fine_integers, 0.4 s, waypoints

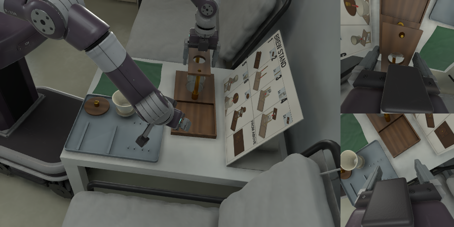R 590 -77 159, 8 58 -81, 99 -13 0, 92. L 587 232 153, 0 0 -100, -96 -28 0, 94. Base. Camera 743 -652 844, -18 65 -74, 94 34 6
58958,-7695,15898,-19931,-17516,-6480,9154,58656,23157,15260,25169,-18792,-12,9350,0,0,0

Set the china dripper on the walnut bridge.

58964,-7685,15884,-19925,-17512,-6482,9154,58483,23173,16653,25125,-18845,-17,9350,0,-1,0
